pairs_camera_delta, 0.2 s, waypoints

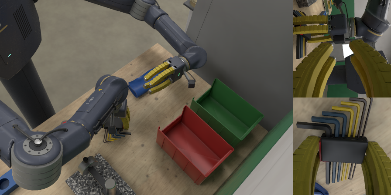R -124 99 1097, -6 52 85, -99 -11 0, 72. L 5 -44 1032, -79 49 -36, 6 -52 -85, 27. Camera 1929, 6 -52 -85

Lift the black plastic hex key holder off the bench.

R: position x=-5 y=-30 z=-27 rotation rx=+0.6 ry=-4.6 rz=-7.4 grip=-10 | L: position x=+0 y=+0 z=+0 grip=-1
